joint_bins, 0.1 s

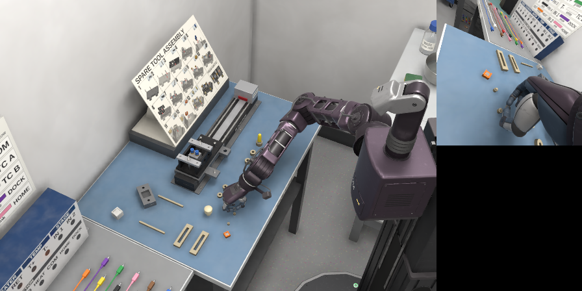R joints 33 53 -65 111 24 -53 51, 450 -168 875, 0 0 -100, 97 26 0, 2, tips 15 26 91, 16 45 91, 6 36 57, -8 34 51, -18 34 46. Torso joints 772. Base. Camera 513 865 2391, -1 -66 -75, -100 3 -2

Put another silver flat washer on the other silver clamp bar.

132 133 129 128 136 131 123 0 128 128 128 128 128 128 128 128 128 128 128 128 128 128 128 128 128 128 128
